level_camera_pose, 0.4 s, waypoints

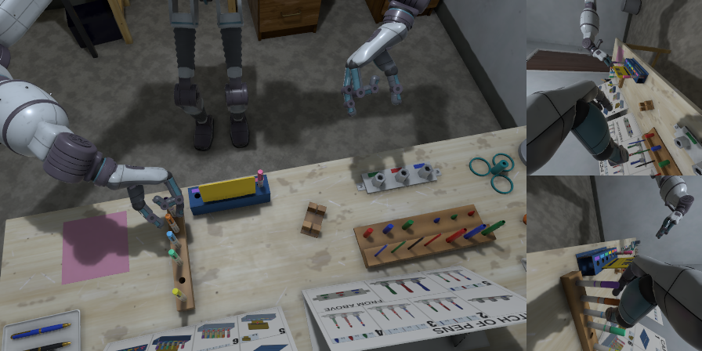R -223 861 313, 36 70 -61, 86 1 51, 16, tips 21 33 153, 23 84 155, 9 55 93. L 260 714 538, 22 64 -73, 96 0 29, 61, tips 21 -2 153, 21 -114 154, 8 -54 93. Base. Camera 987, 1 90 44, 100 -1 0
R444715328536570439586501551016t500500500i500500500m500500500 L565678384522564427596500529061t500500500i500500500m500500500 B500500500

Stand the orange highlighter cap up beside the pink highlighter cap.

R444715328536571439586501551009t500505500i500497500 L565678384522564427596500529062
